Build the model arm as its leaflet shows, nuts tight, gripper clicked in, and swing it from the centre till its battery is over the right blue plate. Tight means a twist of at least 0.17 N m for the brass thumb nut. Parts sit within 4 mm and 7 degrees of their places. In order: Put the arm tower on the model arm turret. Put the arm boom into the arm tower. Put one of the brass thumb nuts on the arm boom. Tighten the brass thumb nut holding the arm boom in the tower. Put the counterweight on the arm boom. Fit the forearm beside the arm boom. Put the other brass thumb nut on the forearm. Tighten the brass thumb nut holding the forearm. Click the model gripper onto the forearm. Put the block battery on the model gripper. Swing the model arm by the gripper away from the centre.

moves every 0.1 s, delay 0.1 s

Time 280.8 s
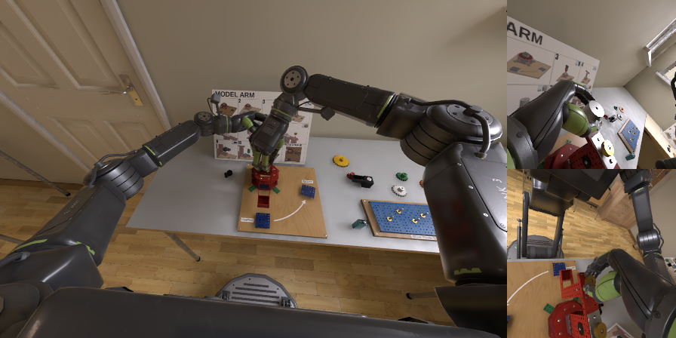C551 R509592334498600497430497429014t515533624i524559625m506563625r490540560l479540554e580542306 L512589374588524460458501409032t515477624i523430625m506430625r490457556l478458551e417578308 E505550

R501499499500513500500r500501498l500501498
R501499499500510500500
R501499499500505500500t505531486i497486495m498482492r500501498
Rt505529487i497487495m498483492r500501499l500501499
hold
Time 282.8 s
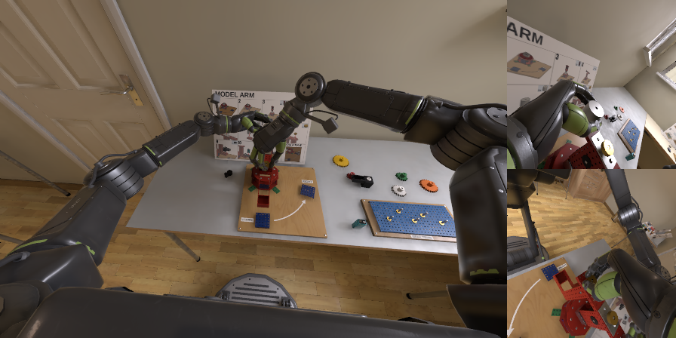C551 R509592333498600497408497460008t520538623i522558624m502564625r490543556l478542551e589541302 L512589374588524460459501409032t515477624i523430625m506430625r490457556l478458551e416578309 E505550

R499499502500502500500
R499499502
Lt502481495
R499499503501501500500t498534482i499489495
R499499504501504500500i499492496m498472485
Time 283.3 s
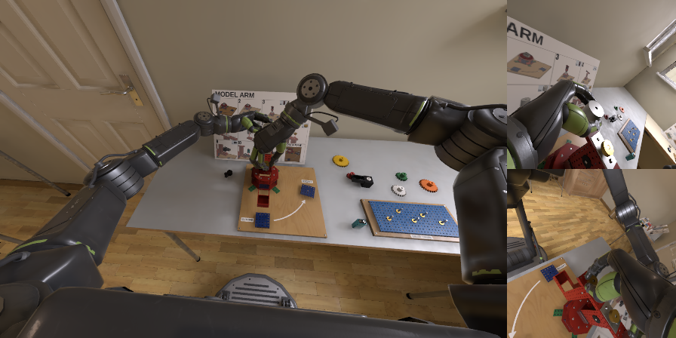C551 R509592333498600496407497464009t512536623i522553623m507566626r490543556l478542551e590541302 L511589375588524460459501409032t515477624i523430625m506430625r490457556l478458551e416578309 E505550

R498498504501507500500
R498499503501508500500t504535482i499494497
R499499504501507500500i499495498m497470484
hold
hold
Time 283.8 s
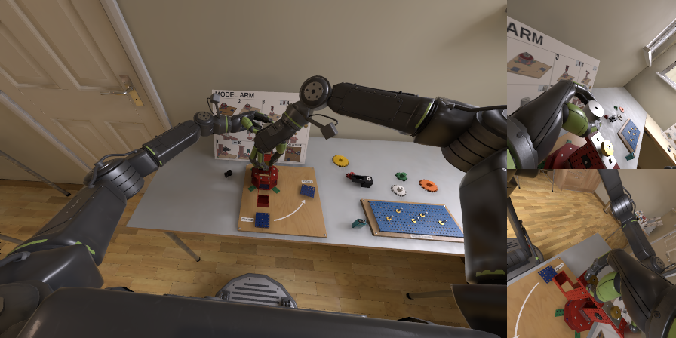C551 R509592333498600497404497474008t509536622i523552622m508567626r490543556l478542551e592540301 L511589375588524460459501409032t515476624i523430625m506430625r490457556l478458551e416578309 E505550

Rt506534483
hold
R499499503500502500500
R498499503500504499500t506535482m496470483
R498499503501507499500e500492499
R499499504501508500500
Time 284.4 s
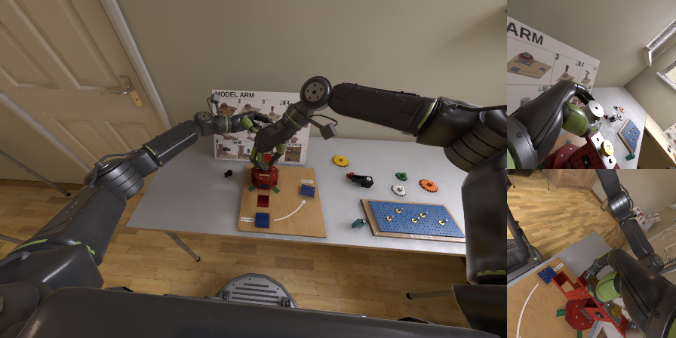C551 R509592333498600496403497478009t511536623i523552623m507567625r490543556l478542551e593540300 L511589375588524460459501409032t515477624i523430625m506430625r490457556l478458551e417578309 E505550

R499499504501507500500t506535482m498470483
R500499504501505500500
hold
hold
hold
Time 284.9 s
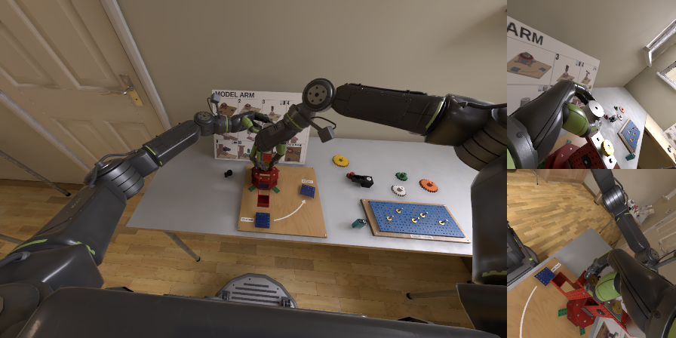C551 R509592333498600497401497486009t515536623i523554623m505566625r490543556l478542551e594538299 L512589375588524460459501409032t515476624i523430625m506430625r490457556l478458551e417578309 E505550

R499499503501504500500
R499499503501507500500
R500499503501508500500
R500499503501507500500
R500499503501505500500
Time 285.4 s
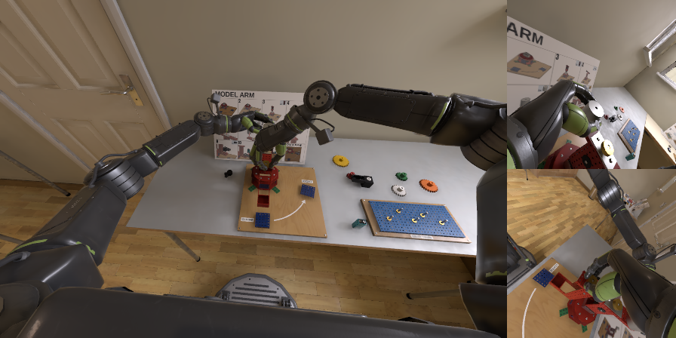C551 R509592333498600497400498494009t515536623i523555623m505566625r490543556l478542551e596537298 L512589375588524460459501409032t515476624i523430625m506430625r490457556l478458551e417578309 E505550

Rt501534482m499470482
hold
hold
R500499504500504500500
R500499504500507500500
R500499503501508500500
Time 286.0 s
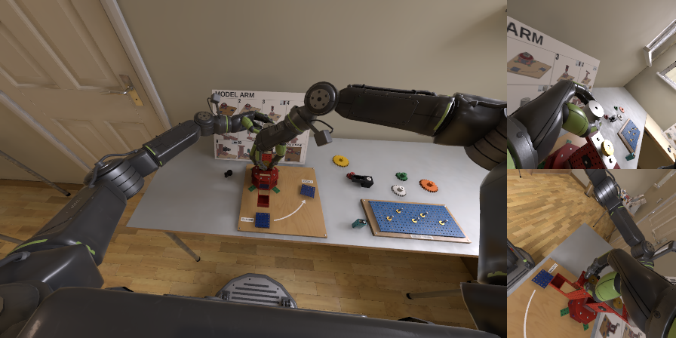C551 R509592333498600496400498499009t515536623i523555623m506566625r490543556l478542551e596536298 L512589375588524460459501409032t515476624i523430625m506430625r490457556l478458551e417578309 E505550

R501499503501507500500
R501499504501504500500
hold
hold
R500499504501504500500
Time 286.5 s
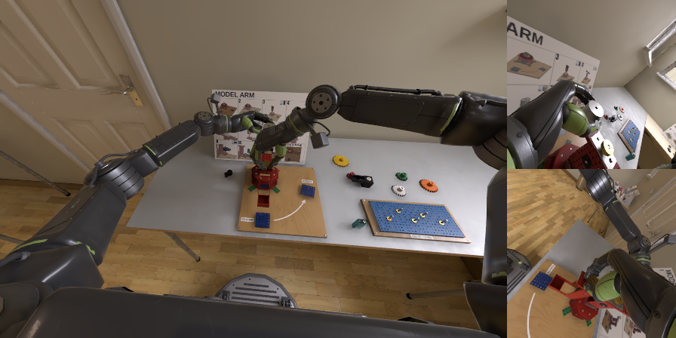C551 R509592333498600496400498508009t515536623i523555623m506566625r490543556l478542551e597534297 L512589375588524460459501409032t515476624i523429625m506429625r490457556l478458551e417578309 E505550

R500499504501508500500
R501499504501508500500e500491498
R501499504501507500500
R501499504501505500500t500534482i498493497
hold
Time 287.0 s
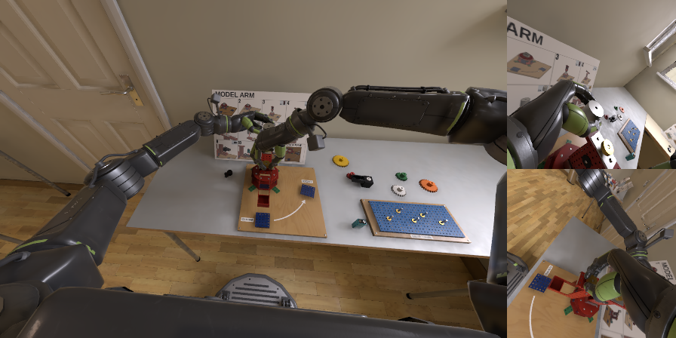C551 R509592333498600496402498518009t515536623i523554623m506566625r490543556l478542551e598531296 L512589375588524460459501409032t515476624i523429625m506429625r490457556l478458551e417578309 E505550

hold
R501499504501504500500
R501499504501507500500
R501499504501508499500
R501499504501508499500
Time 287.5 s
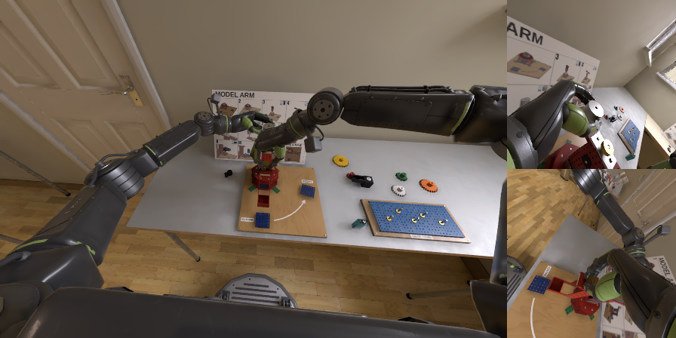C551 R509592333497600497403498524009t515536623i523555623m506566625r490543556l478542551e598530295 L512589375588524460459501409032t515476624i523429625m506429625r490457556l478458551e417578309 E505550

hold
Ri498494498m498470482
hold
hold
R503499505501505500500
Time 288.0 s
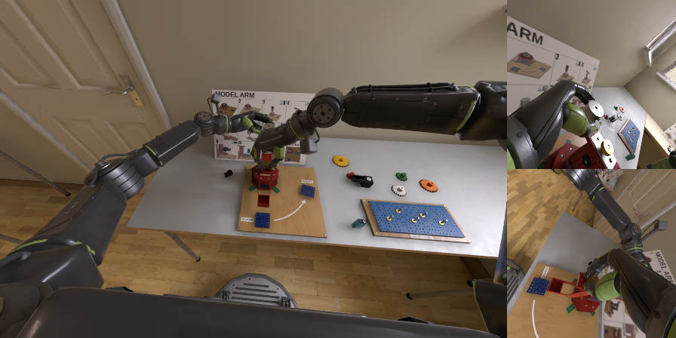C551 R509592333498600497405499530009t515536623i523555624m506566625r490543556l478542551e598527295 L512589375588524460459501409032t515476624i523429625m506429625r490457556l478458551e417578309 E505550

R503499505501510501500
R503499505501511500500
R503499505501509500500
R503499505501505500500
hold
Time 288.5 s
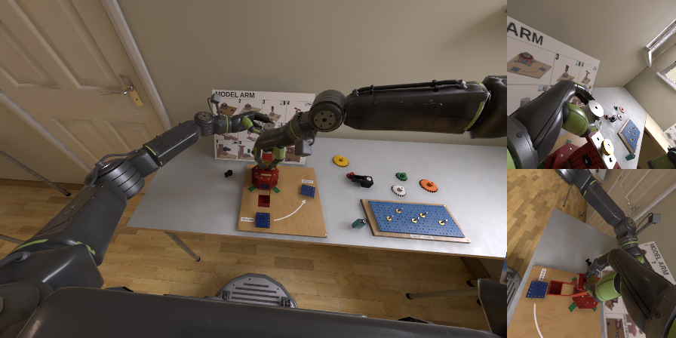C550 R509592333497600497410499543009t515536623i523555624m506566625r490543556l478542551e598524294 L512589375588524460459501409032t515476624i523429625m506429625r490457556l478458551e417578309 E505550

hold
R503500506501505499500e497491499
R503500506501509499500
R503499505501510499500
R503499505501509500500t498534482
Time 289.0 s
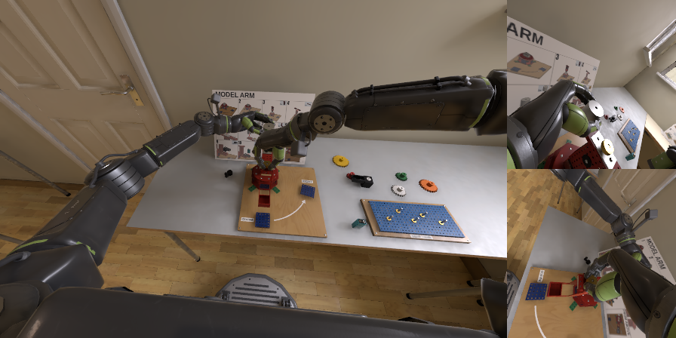C550 R509592334497600497413499549009t516536623i523555624m506565625r490543556l478542551e597520293 L512589375589524460459501409032t515476624i523429625m506429625r490457556l478458551e417578309 E505550

R503500505501506500500
hold
hold
R503499506t498527488i499496498m499476487
R503499506501499500500t499509497i500499500m500491497
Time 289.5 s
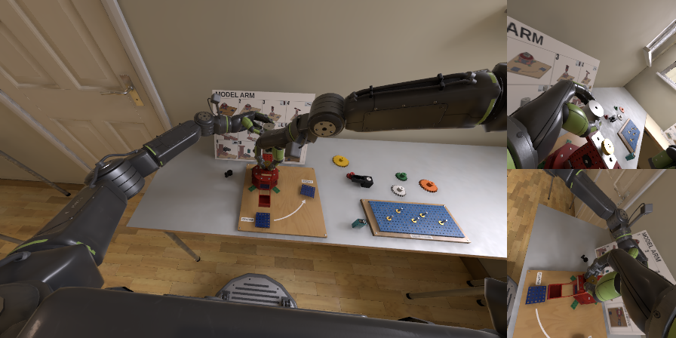C550 R509592334497600497417499556009t516536623i523555624m506565625r490543556l478542551e596518293 L512589375588524460459501409032t515476624i523429625m506429625r490457556l478458551e417578309 E505550

R503499506501497500500t500499500i500501500m500501500
R503498505501494500500t499497500i500503500m501504500
R503497504501484500500t498496500i500505500m500506500
R503497502502474500500t497491500i500511500m500508500r500499504l500498504
R502497500502467500500t496492500i499512501m500503501r500499503l500499503
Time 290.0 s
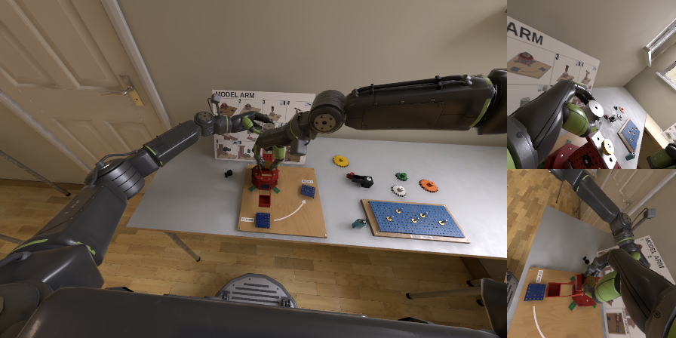C551 R509591334497600497411499545019t518530624i525560625m506569625r490543556l478542551e598523293 L512589375588524460458501409032t515476624i523429625m506429625r490457556l478458551e417578309 E505550

R501498498501462501500i499510500m500498500r500498506l501498506e494533513
R499499497500457501500t499499500i499503500
R499499497501453501500t501501500i500499500m500498500l501499504
R499499498501450501500r500500502e464518522
R499500498501448501500i500498500r500500502l500500502
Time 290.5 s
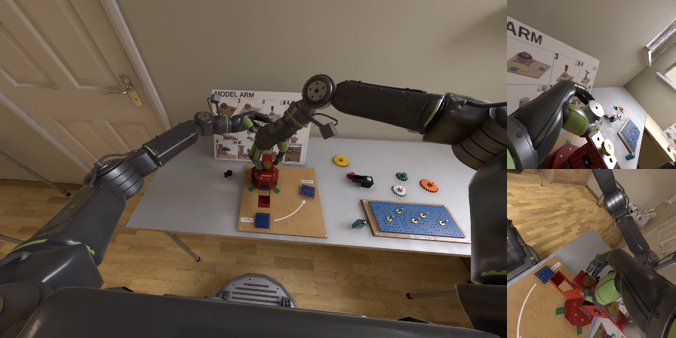C551 R509591334498600497404497473032t514523624i524571625m506570625r490540562l479539558e592539300 L512589374588524460458501409032t515476624i523429625m506430625r490457556l478458551e416578308 E505550

R499499498502448501500i500499500r500500502e453506519
R500500498502448500500r500500502
R501501498502448500500e449499513
R500503498501452500500r500500501
R500501498501471499500
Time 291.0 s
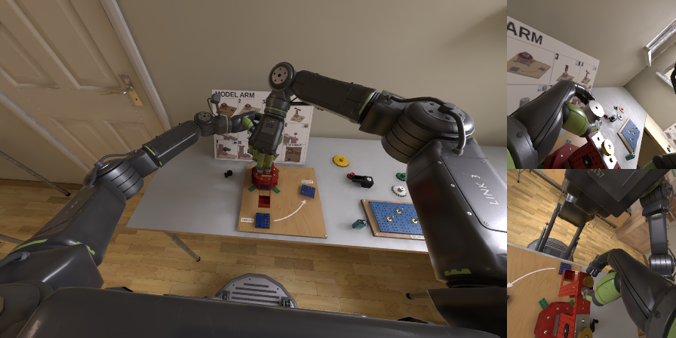C551 R509591333497600497469496405030t515524624i524569625m506570625r490540565l479539560e569542309 L512589374588524460458501409032t515476624i523429625m506430625r490457556l478458551e417578308 E505550

R501500498501489499500
R502500499t498501500
hold
Rm500499500
R498500499500501499500t499504500i500496500m500495500
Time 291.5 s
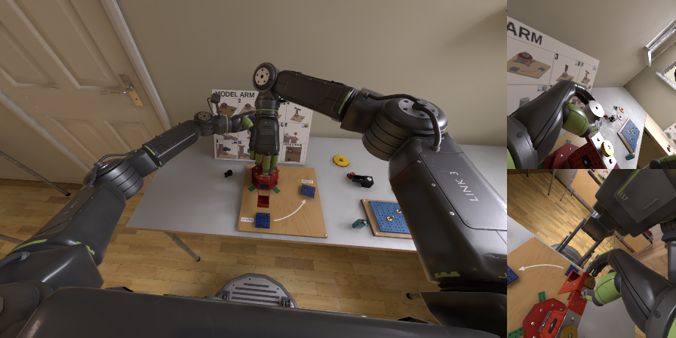C551 R509591333498600497495497400030t516524624i524569625m506570625r490540566l479539560e562542310 L512589374588524460458501409032t515477624i523430625m506430625r490457556l478458551e417578308 E505550

R496500500500501497500
R496500500500500497500t499499500i500496500m500495500
R498500499i500496500m500495500
R500500498500500499500i500496500m500495500
Ri500496500m501500500
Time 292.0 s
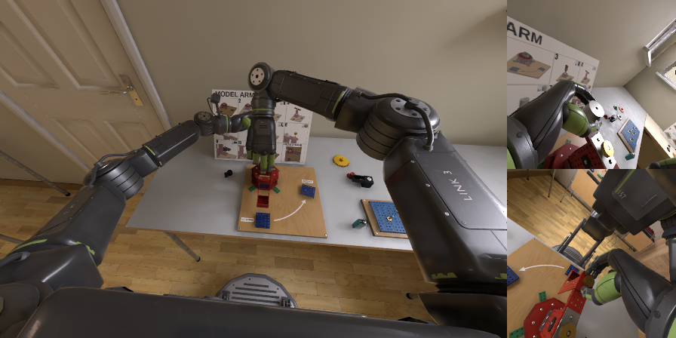C551 R508591334501600497494497400024t517525624i524564625m506564625r490540566l479539560e559542311 L512589374588524460458501409032t515477624i524430625m506430625r490457556l478458551e417578309 E505550

Ri500496500
Ri500496500
R501500500500501500500i500497500
R501500500500503500500t499511498i499495498m499494498r500500499l500500499
R501501499500506500500t501526492i497488495m499487494r500500497l501500497
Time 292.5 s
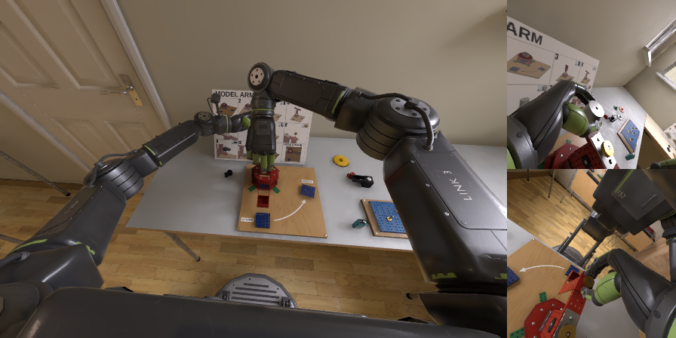C551 R508591334502600497494497400022t517525624i524560626m507564626r490540566l479539560e559542311 L512589374588524460458501409032t515477624i524430625m506430625r490457556l478458551e417578309 E505550

R501501499500509500500t503539483i496481491m498480490
R500500499500512500500t505541481i496480491m499480490r500500497l501501497
R500500499500513500500t506542480i497479491m499478489r500500497l501500497
R500501499499513500500i497478490l500500498e510500498
R501501499499513500500t506538482m495478489r500500497l500500498
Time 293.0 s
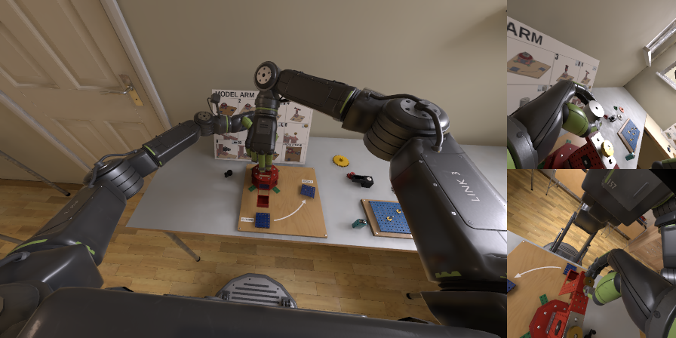C551 R508591334502600498477498403014t515531623i524558625m510562625r490540562l479540556e563542310 L512589374588524460458501409032t515477624i524430625m506430625r490457556l478458551e417578309 E505550

R501501499500512500500i491484493m494477488l500500498
R501501499500510500500t509538481m494476487r500501497l500501498
R500500499500507500500i493488494m498475486l500501498
Rt506536482i495484492m501476487
Rt502534482r500501499l500501499
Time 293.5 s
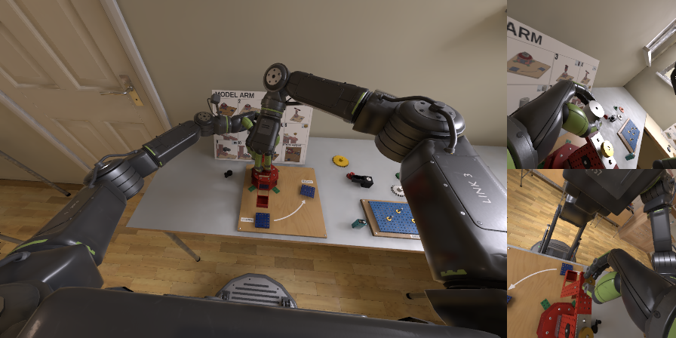C551 R508591334502600497459498409010t519533623i524555624m505561625r490541558l479540552e568542310 L512589374588524460459501409032t515477624i524430625m506430625r490457556l478458551e416578309 E505550

hold
Rt497532483i499481491r499501499l500501499
R500501502501507500500
R500501502501516500500t494531484i500480490r499501499
R501500505501521500500t494520489i503480491m500483491e517497496
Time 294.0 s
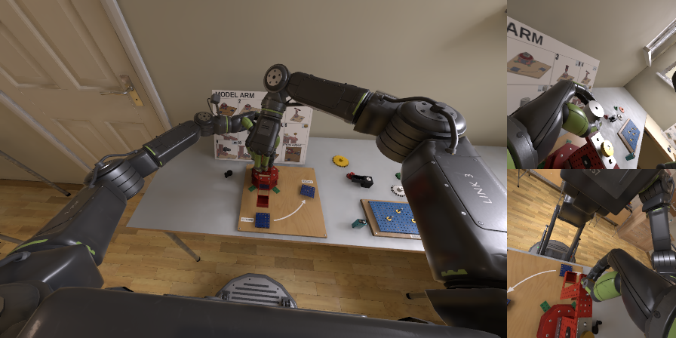C551 R508591333502600496455497411000t527548617i516554623m505555623r490542556l478542551e569543310 L512589375589524460459501409032t515476624i523430625m506430625r490457556l478458551e417578309 E505550

R503500504501521499500t494513494
R503498502501515500500t491515493i496480492m499489495r500501500
R504498502501507500500t492515492i497479491m499488494
R504499502501503500500t492516490i497478490m498488493
Rt491518490i495476490m499493497
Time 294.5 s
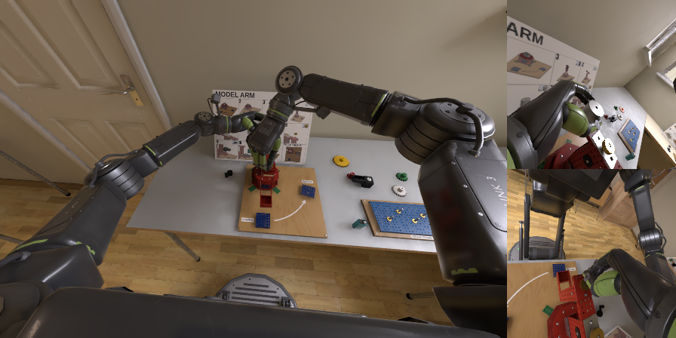C551 R508592333501600496432498426000t531554615i523553625m505542618r490543556l478542551e577542307 L512589374588524460459501409032t515476624i523429625m506429625r490457556l478458551e417578309 E505550

Ri495477489
R501499499500500500500t489514493i495479491m500496499r500501498l500501499 L501499499
Rt489509495i496482493m500498500l500501498
Rt488502499i497487496m500502503r500501498
Rt485495502i496493498m501507505r500501498l500501498
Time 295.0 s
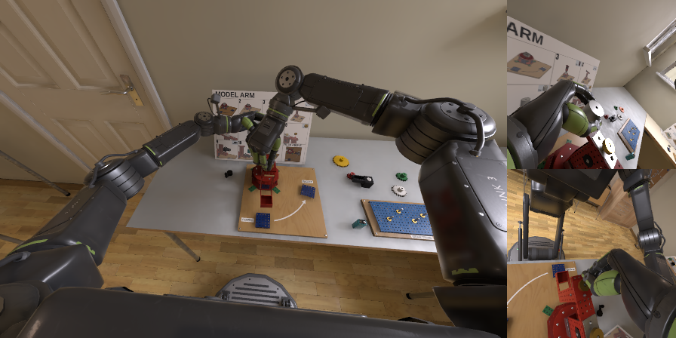C551 R507591333501600496432498427000t533552617i525552626m505538618r490544555l478543550e577542307 L512589374588524460458501409032t516476624i523429625m506430625r490457556l478458551e417578309 E505550

Rt483489504i496498499m501510506
Rt486496502i499494498m501504503r500499502l501499502
R502495502t489512495i497486494m499494496r500499504l501498504
R502490502t492525486i495479490m498485490
R502487501t493526485i496477489m498486490r500500501
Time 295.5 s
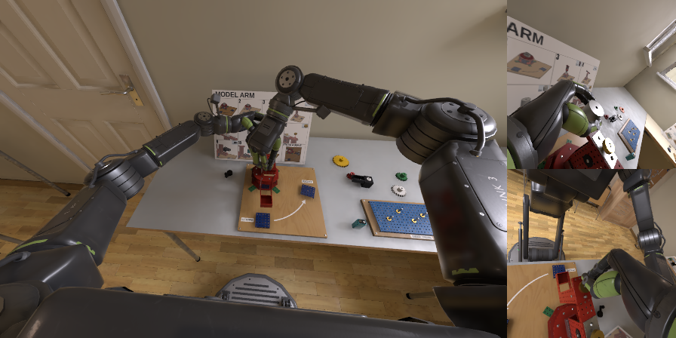C551 R507591333501600496432498427000t529549617i519550626m506545623r490543556l478542550e577542307 L512589375588524460459501409032t516476624i523429625m506430625r490457556l478458551e417578309 E505550

R502488500i498479489r500500499l501500500
R502492499t491522487i495482490m500500499l500500499
R501496498t489524486m500502502
Rt490525486i494483490m500502502
Rt490524486
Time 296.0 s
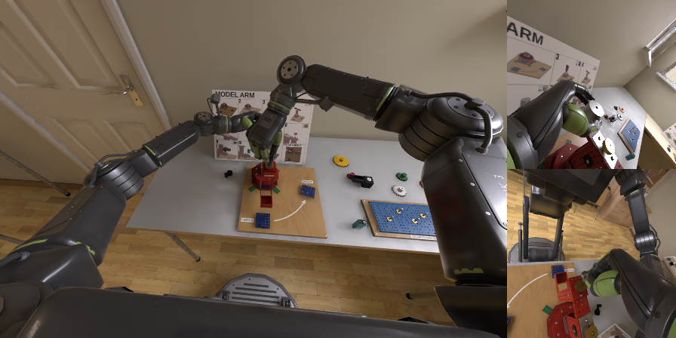C551 R508587333501600496432498427000t532552617i523547624m504533615r490543556l478541551e577540307 L512589374588524460458501409032t516476624i523429625m506430625r490457556l478458551e417578308 E505550

R502499499500499500500t491522486i494483491
R504499499500493501500t489512492i496490496m501507503r500500501l501500501
R507498500501486503500t489491501i499508502m502520507r500499504l501498505
R509498500501483503500t488471505i500516503m502531509r500498509
R509498500500482503500t489469505i502522503m501527506r500498507l501498506e489500503
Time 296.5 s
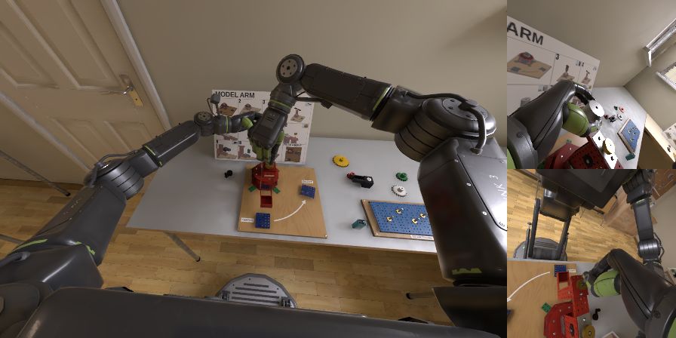C551 R509586334499600497443497418000t529551617i520550625m506547621r490542559l478540554e576540307 L512589374588524460458501409032t516476624i523429625m506430625r490457556l478458551e417578308 E505550

R506500500500481502500t490475504i500517503m500518503e484498504
R503501499501482501500t495490501i501510500r500500502l500500503
R501501498500489500500t497498501i501503499
R501500499500496500500i502501499
Rt499501501i501499499
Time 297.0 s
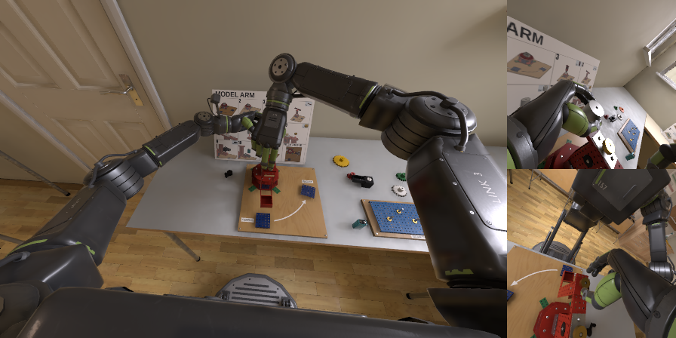C551 R511587334497600496467495406034t517522622i522572627m506570625r490541566l478539559e570540309 L512589374588524460458501409032t516476624i523429625m506430625r490457556l478458551e417578308 E505550

R501499498i501499499
Rt499500501
Rt499500501
R501503499t499501501i501500499 Lt500482496i499511498m501509498
R500508499
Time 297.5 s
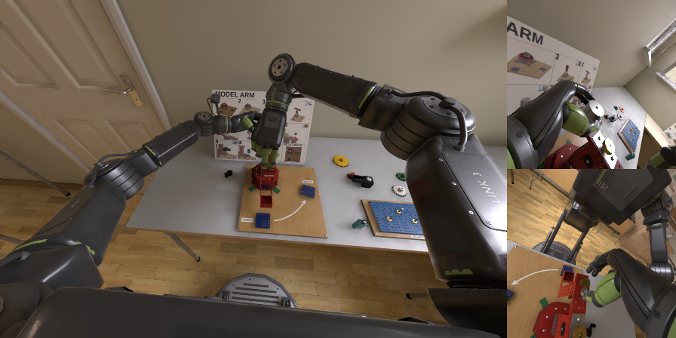C551 R511587334497600496468496405033t516522624i523570626m506570625r490541566l478539559e570540309 L512589374588524460458501409032t516476624i523429625m506430625r490457556l478458551e417578308 E505550

R500510498
R500508498
R500504498
Lt500480495
R501499499
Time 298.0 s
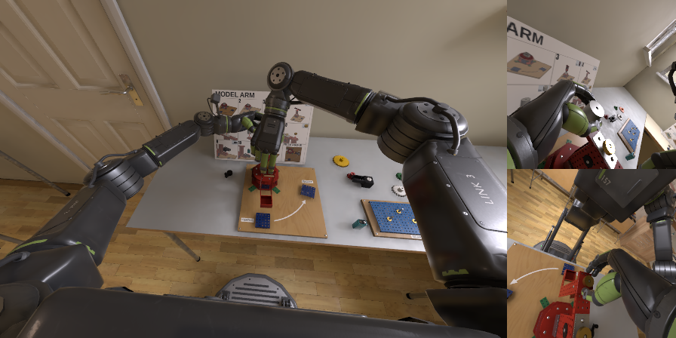C551 R511591334497600496468496405032t515524624i524570625m506570625r490541566l478539559e569543309 L512589374588524460458501409032t515477624i523430625m507430625r490457556l478458551e417578308 E505550

hold
Rt500504500i500495500m500495500
hold
Rt500504500i500495500m500495500
Rt500504500i500496500m500496500
Rt500502499i499498499m500499499
Rt501515496i499493498m500494497r500500498l501500499
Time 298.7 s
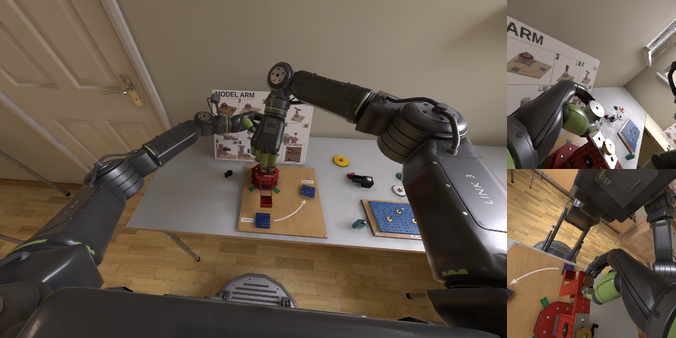C551 R511591334497600496468496405022t516527624i524564625m506565625r490541566l478539559e569543309 L512589374588524460458501409032t515477624i523430625m507430625r490457556l478458551e417578308 E505550

Rt502527490i498488496m499488494r500500497l501500497
Rt504537483i498483493m499483492
Rt502530487i498486495m499485494r500500497l501500497
Rt501523492i498489497m500488496r500500497
R500498497500501500500t501523491i497489496m500488495l500500498
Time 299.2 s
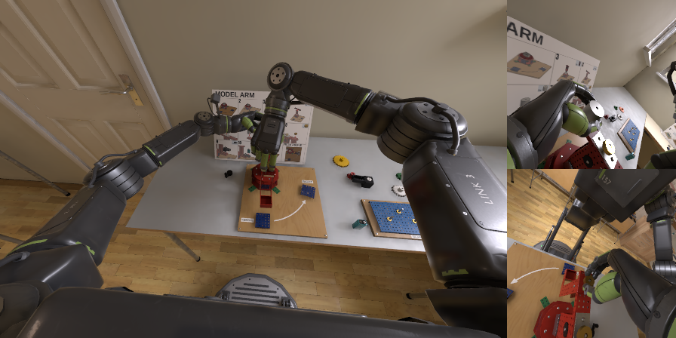C551 R511591334497600496468496405014t516532623i524561624m505562624r490540563l479539556e569543309 L512589374588524460458501409032t515477624i524430625m507430626r490457556l478458551e417578308 E505550

R500499498t501521492i498490496m500489495r500500497l500500498
R501499498500501500500t500514496i499494498m501493497l500500498
R500499498500503500500t500510497i499496499m501495498r500501497l500501498
R500499499500507500500t499508498i499497499m501496499l500501498
R500499499500511499500t499507498i499498499m500496499r499501498
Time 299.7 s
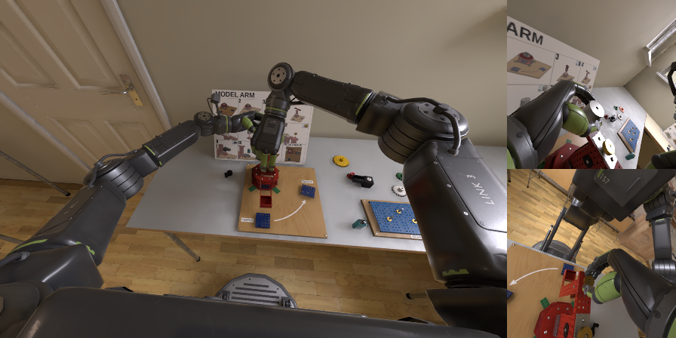C551 R511591334497600496465496406016t516530624i524561625m506563625r491541558l479539553e570543309 L512589374588524460458501409032t515477624i524430625m507430626r490457556l478458551e417578308 E505550

R499499499500514499500t500508498i499497499l500501499
R499499499500515500500t501509498m500495498r499501499e510499498
R499499499500514500500t502510497i499496499m500494497l500501499
R499499499500511500500t504513497i499495499m500493497r500502499
R499499499500508500500t504514495i499494498m499491496
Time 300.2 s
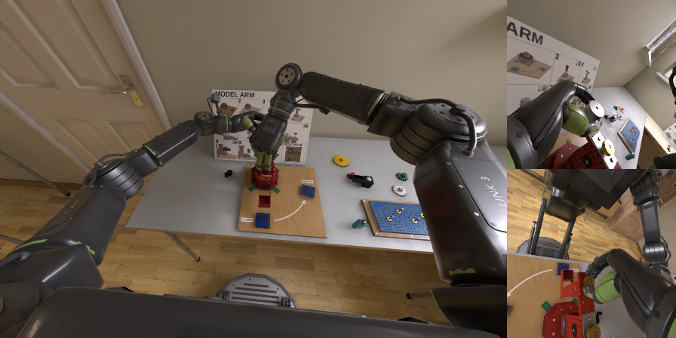C551 R510591334498600497444496418017t514530624i524561625m507564625r490542556l478541551e575543308 L512589374588524460458501409032t515477624i524430625m507430626r490457556l478458551e417578308 E505550

R500499499500505500500t505517495i498493498m499490496 Lt502480495m499509497
Rt505516495
hold
hold
hold
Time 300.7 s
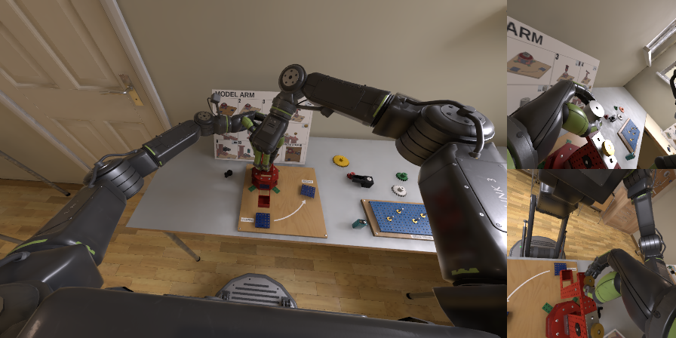C551 R509591334498600496437496422016t514531624i523561625m506563625r490543556l478541551e577543307 L512589374588524460458501409032t515477624i524430625m506430626r490457556l478458551e417578308 E505550

hold
R500499499
Rt505515496
hold
hold
R500499500500509500500
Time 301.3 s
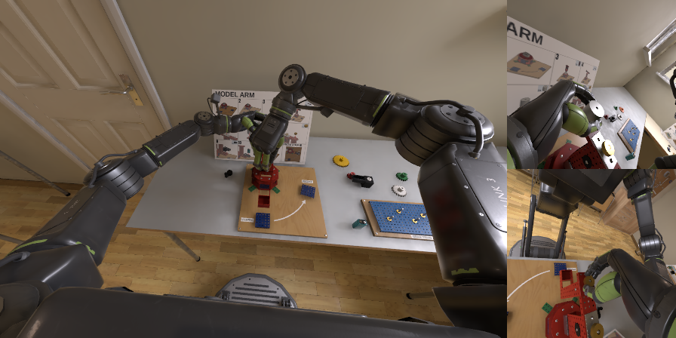C551 R509591334498600496437496422016t515531624i523561625m506563625r490543556l478541551e577543307 L512589374588524460458501409032t515477624i524430625m506430626r490457556l478458551e417578308 E505550

R501499500499518500500
R502500500499519500500t505513496i499494498m500492497e516497494
R501500500500516500500
R501499500500510500500t506512497
hold
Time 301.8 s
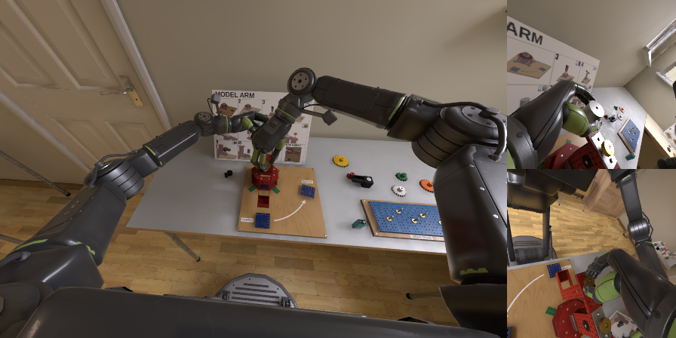C551 R509591334497600496419495441016t515531624i524561625m506564625r490543556l478541551e583542305 L512589374588524460458501409032t515477624i524430625m506430626r490457556l478458551e417578309 E505550

hold
R501500500500509500500
R501500500500518500500t506511497
R502500500500520499500
R502500500500517499500i498494498
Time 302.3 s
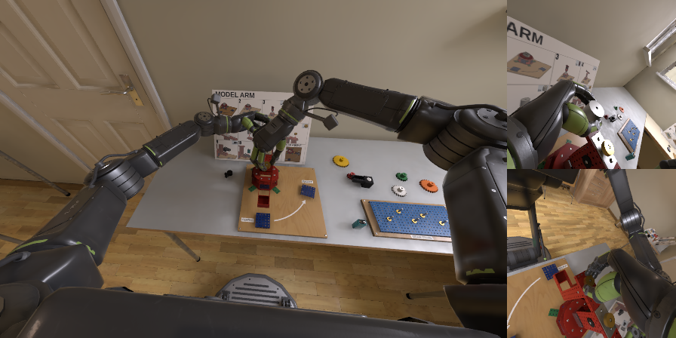C551 R509591334497600496410495456017t515531624i524561625m506564625r490543556l478541551e587542303 L512589374588524460458501409032t515477624i524430625m506430626r490457556l478458551e417578309 E505550

R501499501500510500500t503509497
Rt500508497
hold
Rt499510497m499490496
Rt500516495i499492497m499488495
R501500502501501500500t501526489i498486495m499483492l500500501
R501500502501502500500t502529487i497485494m500481491
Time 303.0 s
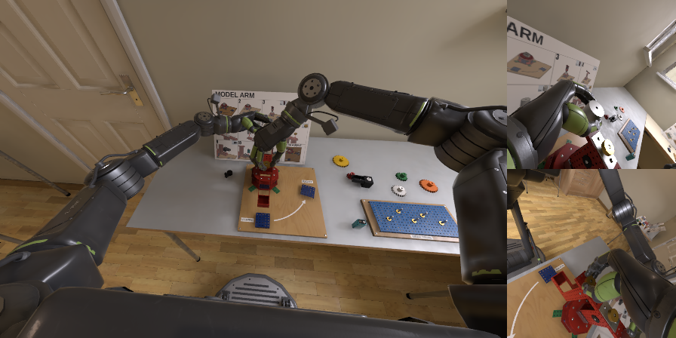C551 R509591334497600496406495467013t519534623i524560624m506564625r490543556l478541551e591541301 L512589375588524460459501409032t516476624i523430625m506430626r490457556l478458551e417578309 E505550

R501500502500503500500t501529487i497485494m500479490
R501499503500504499500l501500500e502495498
R502499502501507499500t500527488i498487495m497482492
R502500502501509500500t499524490i497489496m496483493
R502500502500510500500t499520492i498491497m497485494
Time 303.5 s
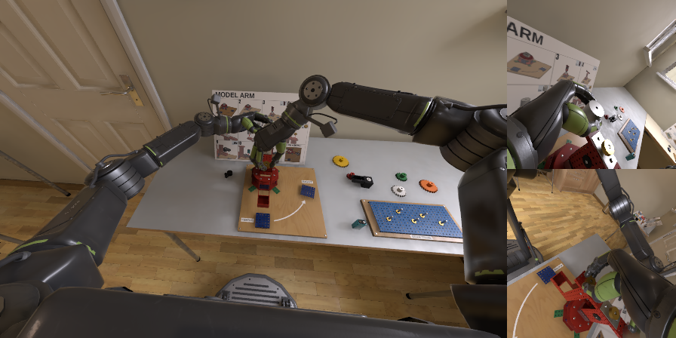C551 R509592334497600496403496474012t518534623i524558624m506564625r490543556l478541551e592540301 L512590375588524460459501409032t515476624i523430625m506430626r490457556l478458551e417578309 E505550

R501499503500509500500t500517494i498493498m500486494
R501499503501506500500t501515495
Rt501514495i498494498m500486494
Rt501513496i498495498m500487495
Rt501512496
Rt501509498i499496499m499489496
R502500504501499499500t500504499i500498500m499496499
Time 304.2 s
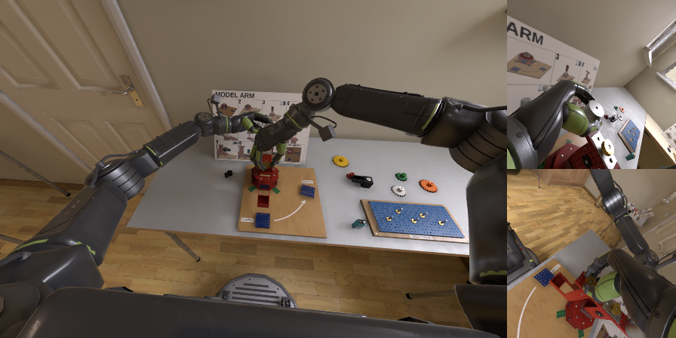C551 R509592334496600496401496484014t516533624i523559625m507564625r490543556l478541551e594539299 L512590375588524460459501409032t515476624i523430625m506430626r490457556l478458551e417578309 E505550

R503500505501498499500t500499500i500501500m500501500
R503500504501498499500t500497500i500502500m500503500
R502500503501498499500t499495500i499503499m500505500
R501498501501498500500t499490500i500509499m500509499r500498503l500500503
Rt499492500i499510499m500505499r500499503l500499503
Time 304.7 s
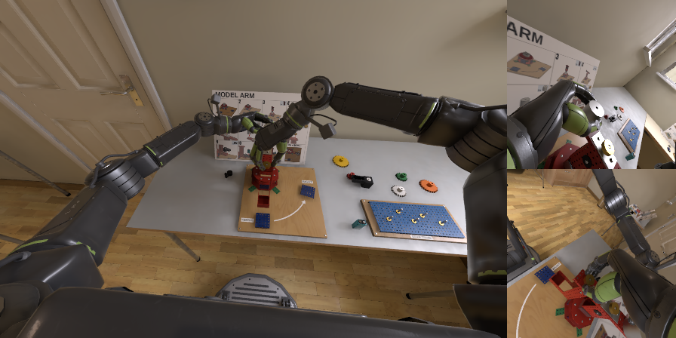C551 R509592335498600496402497480021t517530624i525565626m506568626r490543556l478541551e593540300 L512590375588524460458501409032t516476624i523430625m506430626r490457556l478458551e417578309 E505550

R501498499500499500500i499509499r500498506l501498506
Rt499498500i499503500m500499500r500499503l501498504
Ri500499501l500500503
Rr500500502l500500502
Lt501486497i499508498m500507498
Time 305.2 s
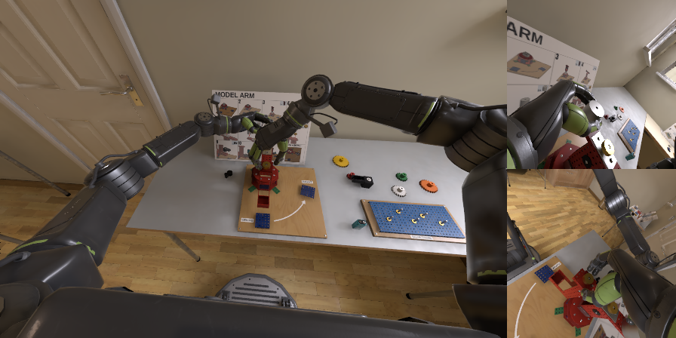C551 R510591335497600496402497479037t515522624i523574625m506573625r490541562l479539557e593540300 L512589374588524460458501409032t516476624i523430625m506430626r490457556l478458551e417578308 E505550

Ri500499500r500500502 Lt500495499i500503499m500502499
Rr500500502l501500501 L499499499t500501500i500499500m500499500
Rr500500502 L498499499t500503500i500497500m500497500
Lt500504500i500495500m500495500
Rr500499501 Lt500514500i500485500m500486500r500502504l501502502
Lt500512500i500489500m500488500r500501503l500501503
